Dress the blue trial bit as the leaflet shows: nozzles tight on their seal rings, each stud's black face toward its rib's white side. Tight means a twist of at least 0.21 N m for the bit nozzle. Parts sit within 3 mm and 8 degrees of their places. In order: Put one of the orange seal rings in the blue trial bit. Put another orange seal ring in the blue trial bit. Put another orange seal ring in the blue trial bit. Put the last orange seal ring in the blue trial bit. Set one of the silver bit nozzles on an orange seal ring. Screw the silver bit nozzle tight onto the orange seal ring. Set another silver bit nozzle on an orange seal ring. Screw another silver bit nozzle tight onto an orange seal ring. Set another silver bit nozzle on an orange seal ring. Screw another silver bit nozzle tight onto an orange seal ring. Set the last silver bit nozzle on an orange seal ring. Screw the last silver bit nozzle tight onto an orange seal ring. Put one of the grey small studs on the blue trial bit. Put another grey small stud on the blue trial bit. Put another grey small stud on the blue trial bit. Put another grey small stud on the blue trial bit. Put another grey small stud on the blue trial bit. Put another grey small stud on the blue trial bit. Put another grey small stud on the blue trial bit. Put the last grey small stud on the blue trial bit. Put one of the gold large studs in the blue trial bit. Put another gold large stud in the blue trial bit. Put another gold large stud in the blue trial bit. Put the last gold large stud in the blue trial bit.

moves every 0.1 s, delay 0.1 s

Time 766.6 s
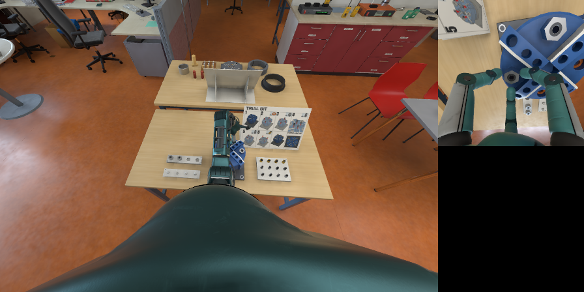C558 R519677378500600500437500422038t500473652i524514653m476514652e504631299

R500501500501482501500
R500502500501482500500
R500503499500486500500
R500503500500491500500
R500504500500494500500
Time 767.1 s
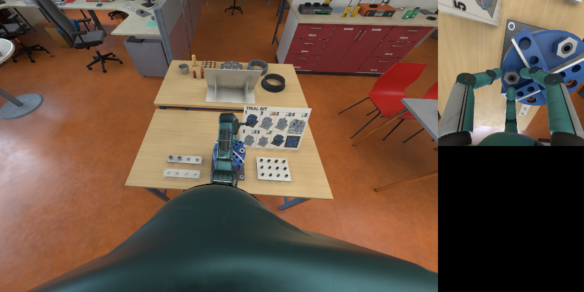C558 R519678378500600500465500406038t500473652i524514653m476514652e506632296

R500503501500496500500
hold
hold
hold
Rt500505500i496497500m503498500
hold
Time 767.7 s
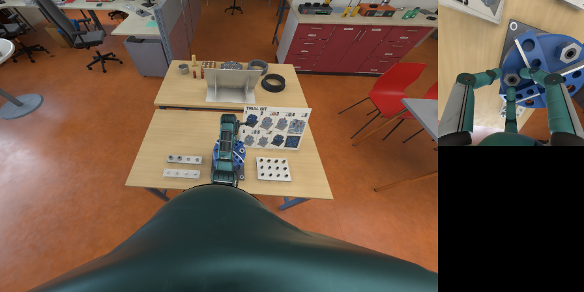C558 R519679378500600500470500405036t500474652i523513653m477513652e506632296

Rt500505500i495497500m503498500
Rt500505500i495497500m503498500
Rt500505500i499500499m503498500
Rt500505500i500500499m503498500
R499500500t500499500m503498500
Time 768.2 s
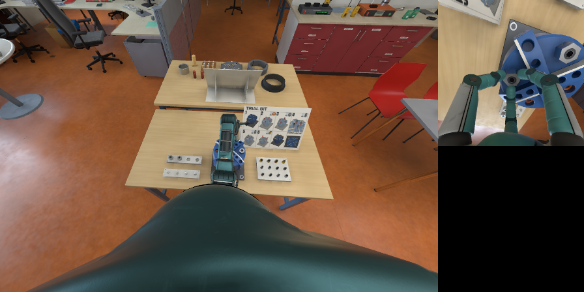C558 R519679378500600500470500405026t500481653i521512653m482511652e506632296

Rt500501499i498499499m501500500
Rt500507497i490494496m507496497
Rt500514494i484490492m513492493
Rt500514494i483490492m515492492
Rt500511495i487492494m511494494
R500499500500502500500
R499499500500505500500i486492493m511493494
R499499500500510500500t500511495m512493494
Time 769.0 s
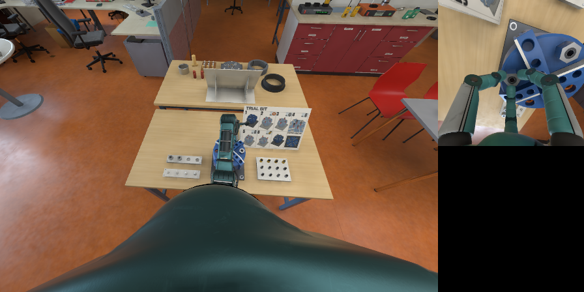C558 R519679378500600500467500406023t500482652i519511652m483510652e506632296

R499499500500515500500
R499499500500519500500t500513494i484490492m514492493
R499499499500520500500t500515493i482489490m516491491
R499499499500520500500i481489490
R499500499500519500500
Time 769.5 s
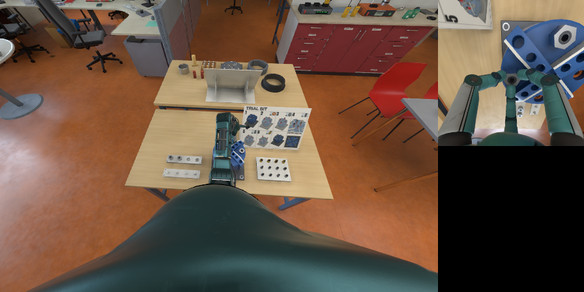C558 R519679378500600500440500420022t500482652i519511652m483510652e504631298

R499500499500519500500i482489490
R499500499500519500500
R499500499500520500500
R499500499500520500500
R499500499500520500500
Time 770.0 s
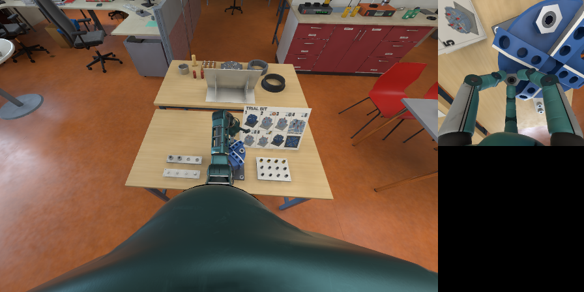C558 R519679378500600501417500445022t500482652i518511652m483510651e502628302

R499500499499519500500
R499500499499519500500
R499500499500519500500
R499500499500520500500i482488491m516490491
R498500498500520501500i482488491
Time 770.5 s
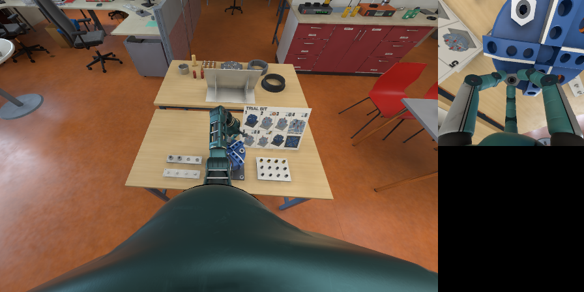C558 R519679378500600501404501472022t500482652i518511652m483510651e502625306

R498500498499519500500i483488491
R498500499499519500500i483488490
R498500499499519500500i483488490
R498500498500520501500i483488490
R498500499500520500500i483488490
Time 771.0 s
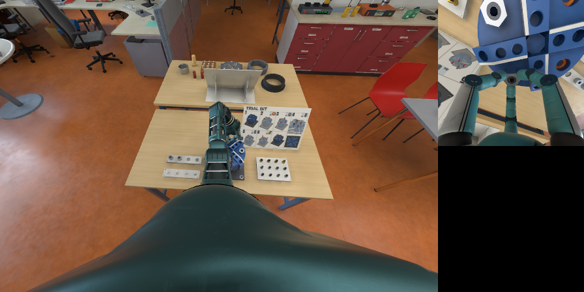C558 R519679378500600500400500510022t500482652i518510652m483510652e501618313

R497500499500519500500i483488490
R497500499500519500500i483488490
R497500499500519501500i483488490
R497500500499518501500i483488490
R497500500499515501500i483488491m516490491
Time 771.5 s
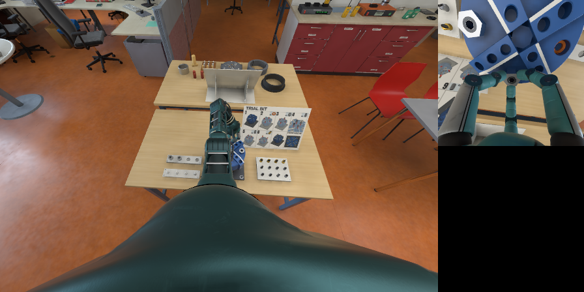C558 R519679378501600500409500542022t500482652i518510652m483510652e502609320

R497500499500511501500i483488491m516490491
R497500499500508501500i483488490
Ri483488490m516490490
R497500500500502500500i484488490m516490490
Ri484488490m516490490
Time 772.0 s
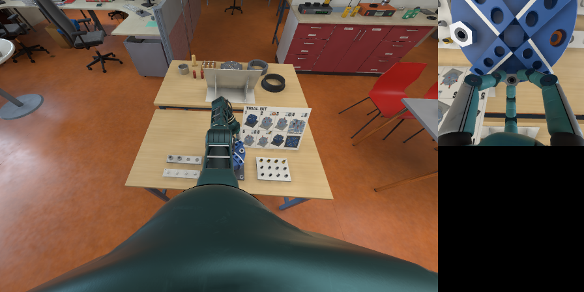C558 R519679377500600500415500553022t500482652i518510652m483510651e502604323

Ri484488491m516490491
Ri484488491m516489491
R497499500t500508497i492493496m508495496
Rt500499500i499500500m501500500
R497497500500497501500i501500500m499500500
R497495500500494501500t500499500i501501500m499501500
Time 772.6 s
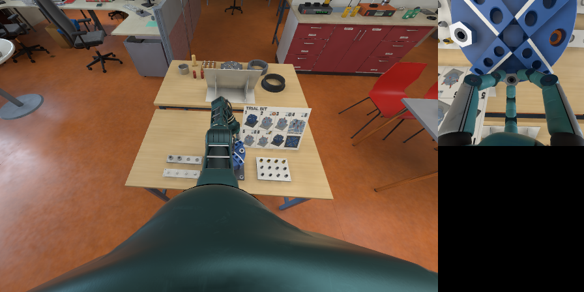C558 R519679377500600500415500552026t500479653i519511652m482510652e502605322

R499496500500490500500t500500499i502501499m498501499
R500498500500485500500t500499499i503502500m498501500
R500500500500481500500t500494499i505503500m495503500
R500500499500480500500t500493500i503502501
R500500500500481500500t500496500i502501500
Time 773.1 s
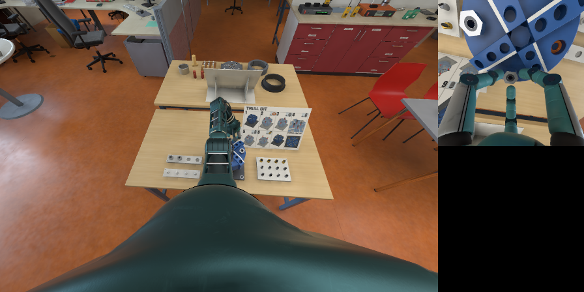C558 R519678378500600500404500528036t500473652i523513652m478513652e502614316

R501500500500481500500m498501501
R500500500500481500500
R500500500500481500500
R500500500500481500500
R501500500500481500500
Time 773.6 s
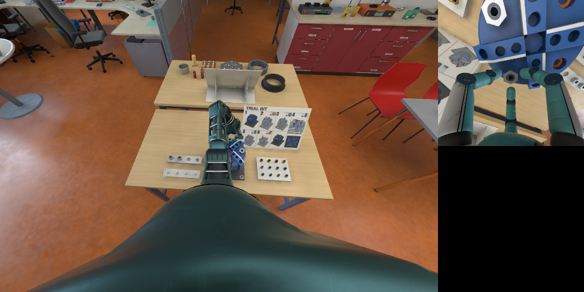C558 R519678378500600500400500494039t500472652i524514652m476514653e501620311

R500500500500480500500
R500500500500480500500
R500500500501481500500
R500500499501481500500
R499500499500481500500
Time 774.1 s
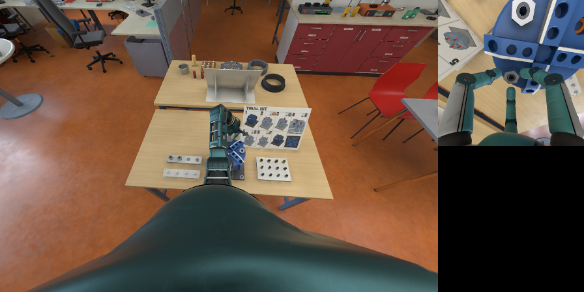C558 R519678377500600500408500461039t500472652i524514652m476514653e502626305

R500499500500481500500
R500501500500482500500
R500502500500484500500
R500504499500487500500
R500504499500491500500
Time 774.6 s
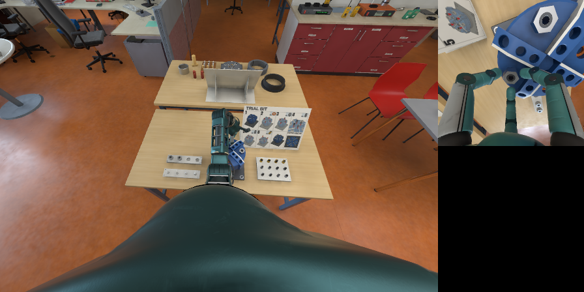C558 R519678377500600500424500435039t500472652i524514652m476514653e503629301

R500504500501495500500
R500503500500497501500
hold
hold
hold
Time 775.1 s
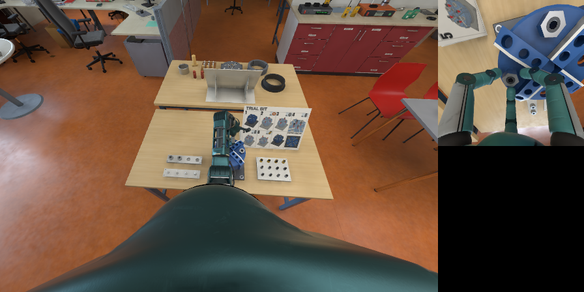C558 R519679377500600500428499431039t500472652i524514652m476514653e504630300

Rt500505500i496498500m505497500
hold
Rt500505500m505497500
Rt500505500i496498500m505497500
Rt500502500i496498500m505497500
Rt500499500m501499500
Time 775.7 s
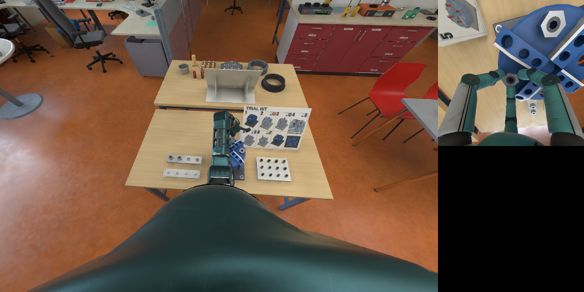C558 R519679377500600500427499431027t500478653i519511652m482511653e504630300

R500500500500502500500t500505498i495497498m506496497
R500501500500505500500t500515494i485491492m517490490
R500501501500510499500t500523489i476486484m527484482
R500500500500515499500t500524487i473484481m529483479
R500499500500518500500m528483480
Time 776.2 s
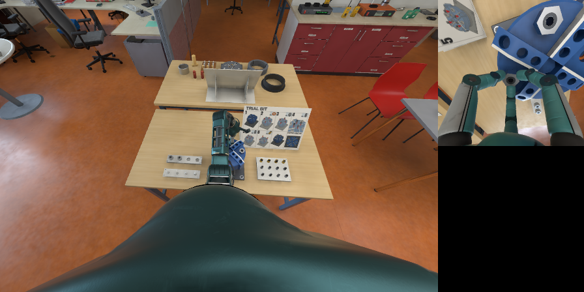C558 R519680377500600500419500441022t500480652i517510651m484509652e503629301

R500499500500518500500i474485483
R500499500500518500500
R500499500500518500500
R500500500500518500500
R500499500500519500500
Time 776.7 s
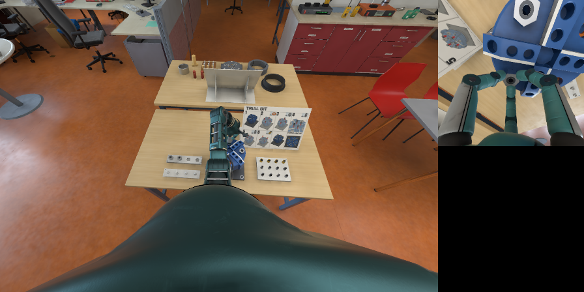C558 R519680377500600500405500470022t500480652i517510651m484509652e502625306

R500499500500517500500
R500499500500514500500
R500499500500510500500
R500499500500507500500t500520490i477486485m525485484
R500499500500504500500t500516492i482489489m520488488
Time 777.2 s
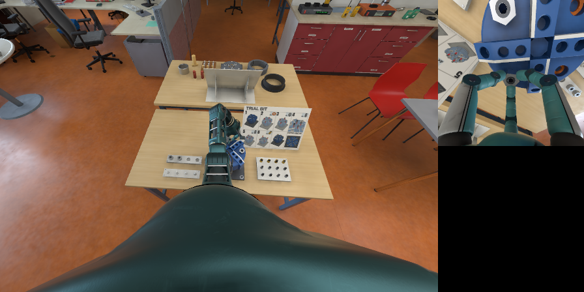C558 R519680377500600500400500492022t500480652i517510651m484509652e501621310

R500499500500502500500m520488488
Rm520488488
Rm520488488
hold
R500499500500501500500
R500499500500504500500
R500499500500508500500
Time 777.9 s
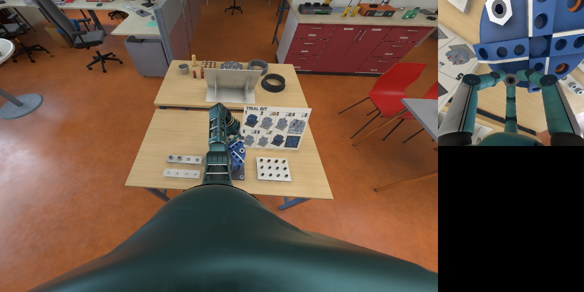C558 R519680377500600500400500496022t500480652i517510651m484509652e501621310

R500499500500511500500
R500499500500512500500
R500499500500513500500
R500499500500512500500
R500499500500510500500
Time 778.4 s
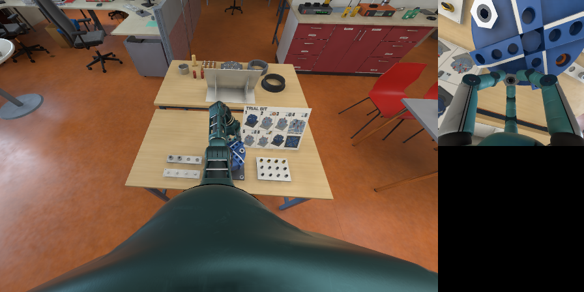C558 R519680377500600500401500517022t500480652i517510651m484509652e501616314

R500499500500508500500
R500499500500505500500
R500500500500503500500
hold
hold
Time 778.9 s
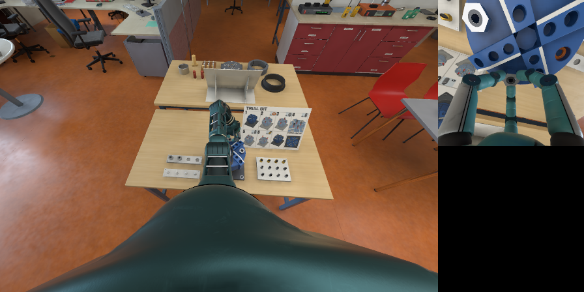C558 R519680378500600500403500525022t500480652i517510651m484509652e502614316

R500499500500503500500
R500499500500506500500
R500499501500509500500
R500499500500511500500
R500499500500512500500
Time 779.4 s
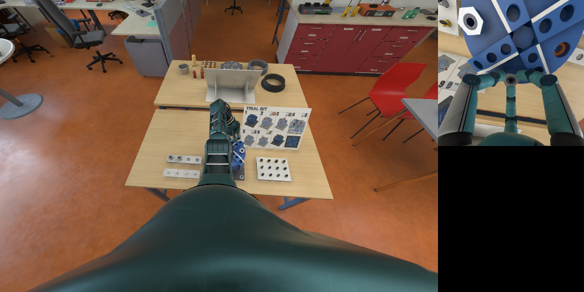C558 R519680378500600500407500536022t500480652i517510651m484509652e502611318

R500499500500512500500i481489489m520487488
R500499500500511500500m520487488
R500500500500509500500m520487488
R500499499500506501500m520487488
R500499499500504501500t500517492i480488488m521487487
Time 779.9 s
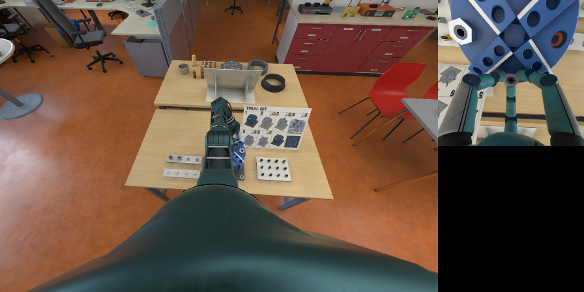C558 R519680378500600500414500551022t500480652i517510651m484509652e502606322

Rt500520491i478486486m524485485
Rt500522489i475485483m526483482
Rt500523488i474484482m527483481
Ri474484482m527483481
Rt500517492i480488488m521487487
R499498500t500506498i493496497m508495497
R499497500t500499500i501500500m499500500
R499495500500497500500t500499500
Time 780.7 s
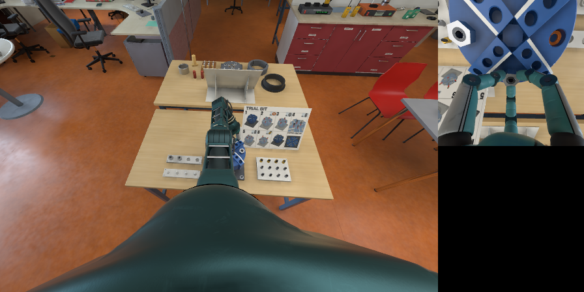C558 R519679377500600500415500552024t500479653i517510652m483510653e503605322

R500493500500492500500t500499499i501501499m499501499
R500494500500486500500t500499499i502501499m499501499
R499498499500482500500t500495499i505503500m494503500
R499500499500481499500t500495500
R500501499500480499500i503502501
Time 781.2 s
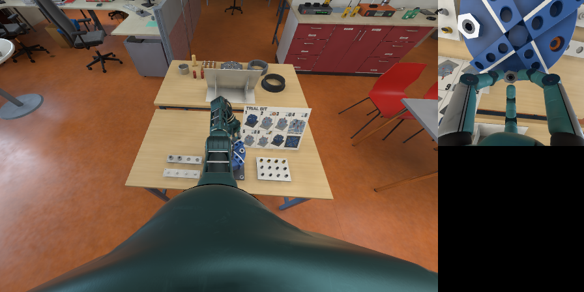C558 R519677378500600500406500534033t500475652i521512651m479512652e502613317

R500501500500480500500i502501501m498501500
R500501500500480500500
R500500500500480500500
R500500499500480500500
R500500500500481500500
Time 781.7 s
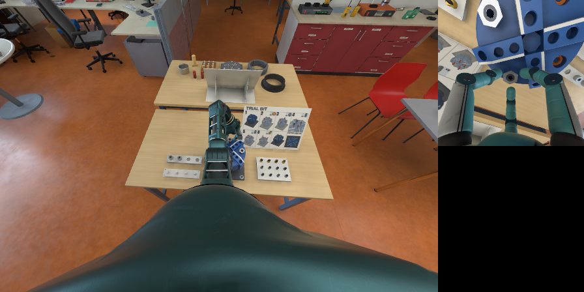C558 R519677377500600500400500499038t500473652i524514652m476514652e501621311

R500500500500481500500
R500500500500480500500
R500500500501480500500
R500500499501480500500
R500499499500480500500
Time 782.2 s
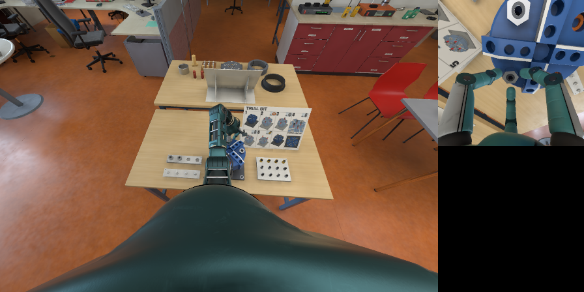C558 R519677377500600500405500468038t500473652i524514652m476514652e502625306

R500499500500480500500
R500500500500480500500
R500501501500480501500
R500500501500481501500
R500499500501481500500
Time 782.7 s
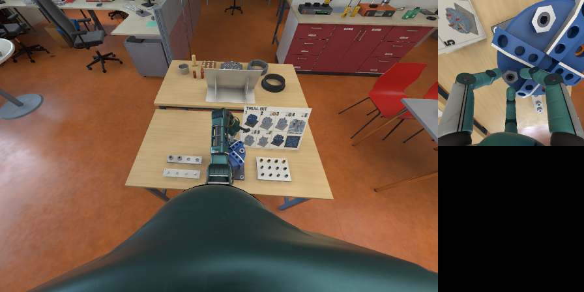C558 R519677377500600499425500434038t500473652i524514652m476514652e503630300

R500500500501480500500
R500500500500480500500
R500500501500481500500
R500502500500481500500
R501504500500482500500
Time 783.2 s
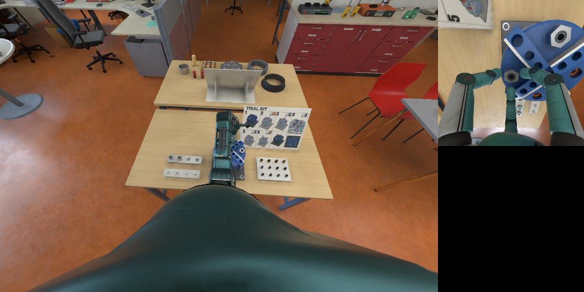C558 R519677378500600500452500412038t500473652i524514652m476514652e505632297

R501504500500487500500
R500504499500492501500
R499504499500495501500
R500503500500496500500
hold
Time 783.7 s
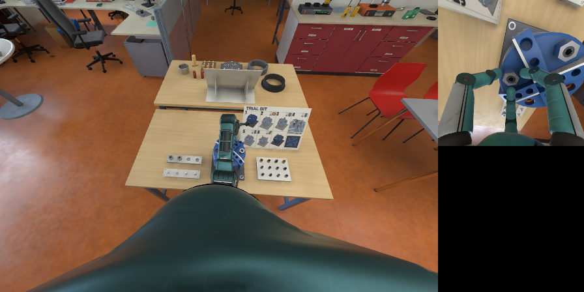C558 R519679377500600500469500405038t500473652i524514652m476514652e506632296

hold
hold
Rt500504500i496498500m504498500
hold
Ri496498500m504498500
Rt500504500i496498500m504498500
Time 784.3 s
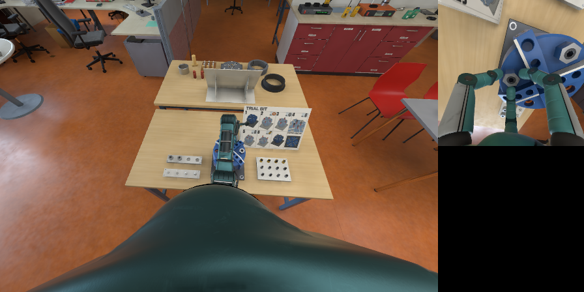C558 R519680377500600500470500405032t500476652i521512652m479512652e506632296

Ri496498500m504498500
Rt500504500i501500500m504498500
Rt500499500i501500500m502499500
Rt500508497i488493495m510494495
Rt500515493i479488489m519489489
Rt500516493i478487488m520489488
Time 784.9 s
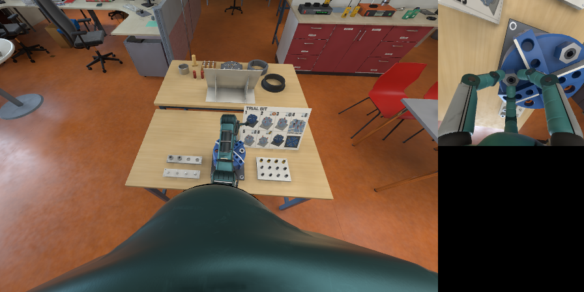C558 R519680377500600500470500405024t500480652i518510652m483510652e507632296

R500500500500502500500t500515493i479488488
R500499500501506500500t500517491i477486485m522488486
R500499500501510500500t500519490i474485483m524486484
R500500500500515500500t500521489i472484481m527485482
R500499501500518500500
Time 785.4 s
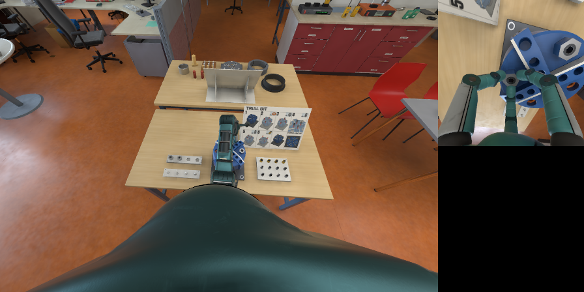C558 R519680377500600500458500409022t500480651i517510652m484509652e506632296

R500499500500518500500
R500499500500517500500
R500500500500514500500
R500499500500511500500
R499499500500507500500
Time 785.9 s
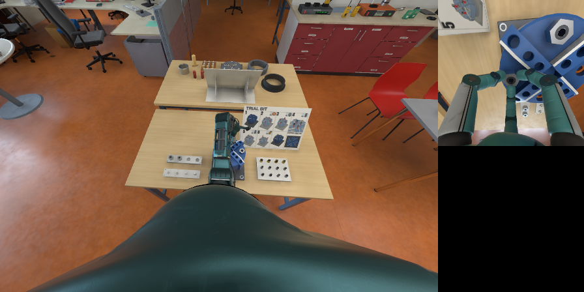C558 R519680377500600500437500422022t500481651i517510652m484509652e504631298

R499499500500505500500
hold
hold
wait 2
R499499500500503500500
R500499500500506500500
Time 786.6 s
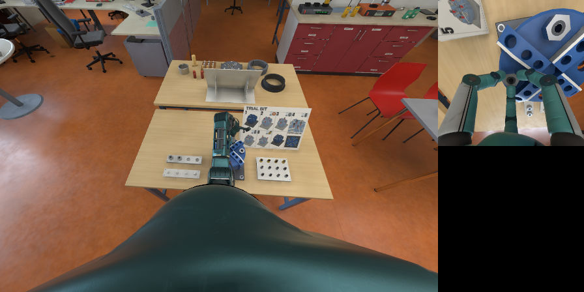C558 R519680377500600500433500426022t500480652i517510652m484509652e504631299

R500499500500509500500
R500499499500512500500
R500499499500514500500
R500499499500514500500
R500499500500512500500
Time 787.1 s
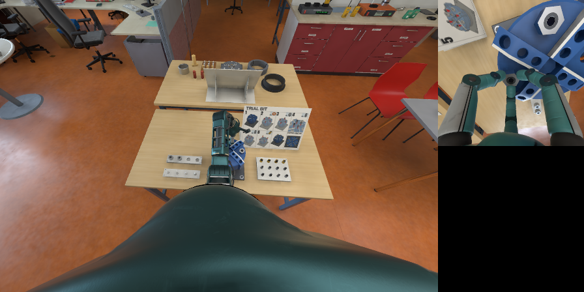C558 R519680377500600500420500440022t500480652i517510652m484509652e503629301

R500499500500509500500
R500499500500507500500
R500499500500505500500
hold
hold
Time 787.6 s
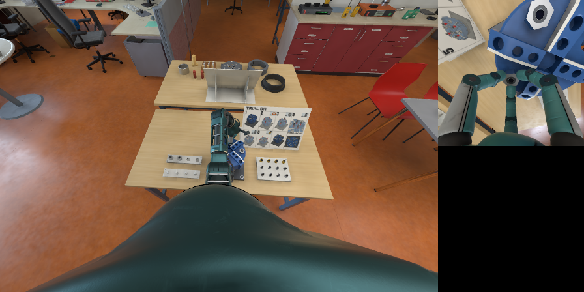C558 R519680377500600500413500450022t500481651i517510652m484509652e502628303

hold
hold
R500498499
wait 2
R500498499500503500500
R499498499500506500500
R500498499500508500500
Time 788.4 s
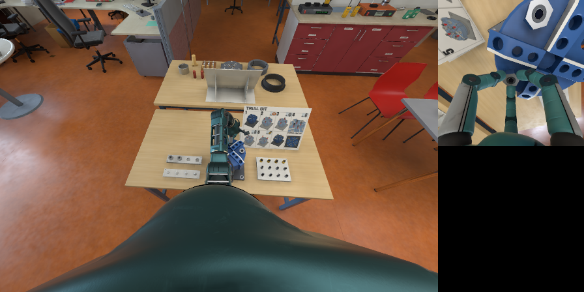C558 R519680377500600500413500452022t500480652i517510652m484509652e502627303

R500498500500510500500
R500498500500510500500
R500498499500508500500
R500498499500506500500
R500499500500504500500
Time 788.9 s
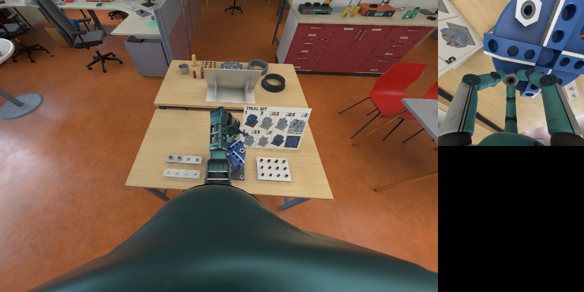C558 R519680377500600500407500464022t500480652i517510652m484509652e502626305

hold
hold
R500499500500503500500t500521488i473483481m527485482
R500498500500505500500i473483481m527485482
R500498500500507500500i473483481m527485482
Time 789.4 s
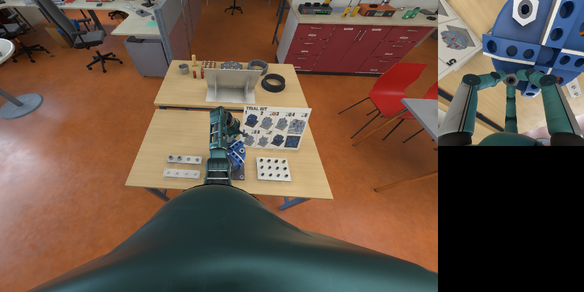C558 R519680377500600500406500467022t500481651i517510652m484509652e502625306

R500498500500508500500i473483482m527485482
R500498500500508500500i473483482m527485482
R500498500500507500500i473483481m527485482
R500498500500505500500i473483481m527485482
R500498500501504500500i473483482m527485482
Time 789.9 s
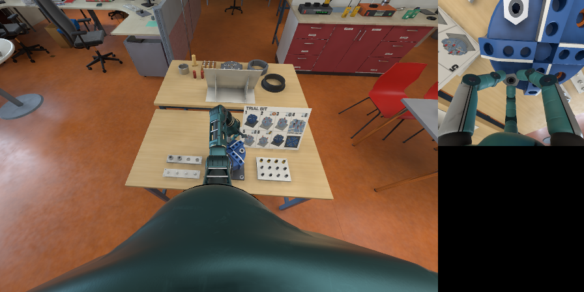C558 R519680377500600499403500477022t500481651i517510652m484509652e502623307

Ri473483481m527486482
Ri473483481m527486482
Ri473483482m527486482
Ri473483482m527486482
Rt500516492i479486487m521489487
R500497500t500506498i492495497m508496497
R500496500t500499500i501500500m499500500
R499493500t500499500
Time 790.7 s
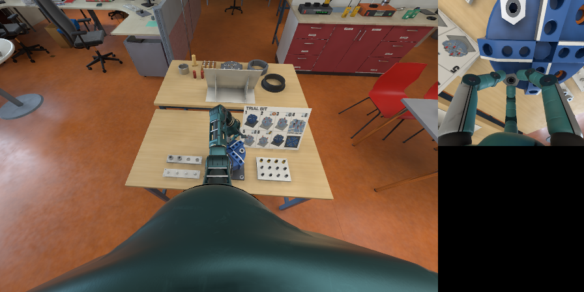C558 R519679377500600500402500479024t500480652i518511653m483510652e502624307

R499489499t500499499i501501499m499501499
R499484499t500498499i501500499m498501499
R498481499499499500500t500494500i505503500m493504500
R493484499499493500500t500494501
R486492497499487500500i504502500m495503501
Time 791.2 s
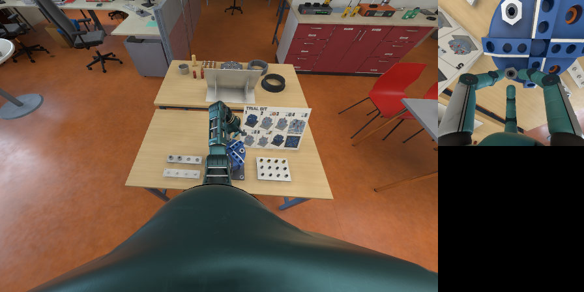C558 R518672378500600500402500478033t500475651i522513652m479512652e501623308

R474498496500483500500t500498501i502501500
R464498495500482500500
R456498494500482500500t500499500
R453499495500483500500
R451501495500483500500
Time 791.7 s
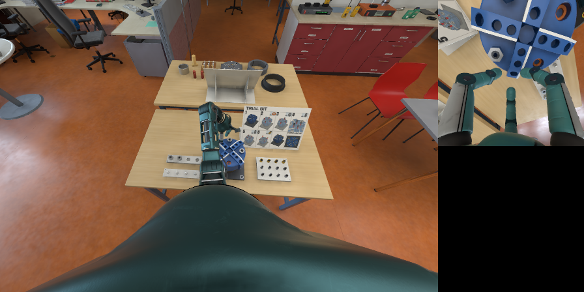C558 R502670376500600500413500451040t500472652i525514652m476514652e494628302

R452501495500483500500
R454502494500484501500
R454502493500484501500
R453504493500484500500
R452506494500484500500
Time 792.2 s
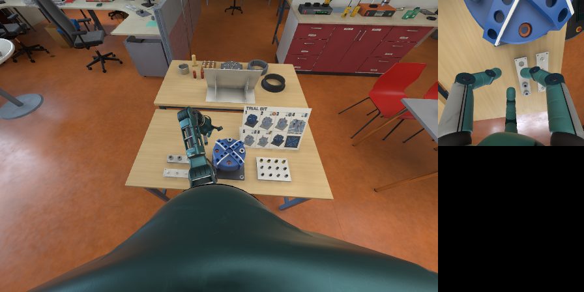C558 R478671373500600500431500428040t500471652i525514652m475514652e484629298

R452510494500484501500
R453513495500485501500
R454517494500486500500
R455519495500486500500
R460519495500488501500
